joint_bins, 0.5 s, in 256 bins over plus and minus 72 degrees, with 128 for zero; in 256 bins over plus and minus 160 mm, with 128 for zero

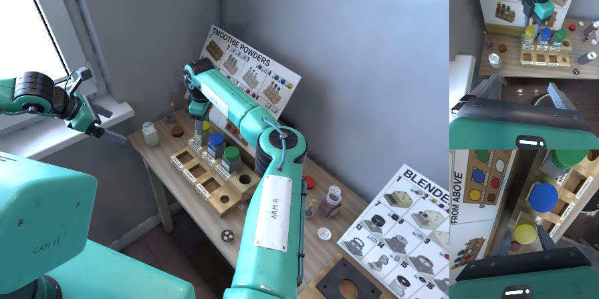R joints 89 -5 -92 50 -89 88 -42, 704 93 944, 0 0 -100, -99 -10 0, 57. L joints 130 76 -122 136 -94 53 -155, 490 262 1066, 50 -37 -79, -60 -80 0, 110. Torso joints 614. Base. Camera 64 -219 1624, 62 22 -75, 36 -93 2

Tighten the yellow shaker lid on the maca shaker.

128 128 128 128 128 128 29 131 128 128 128 128 128 128 128 255 128 128 128 128
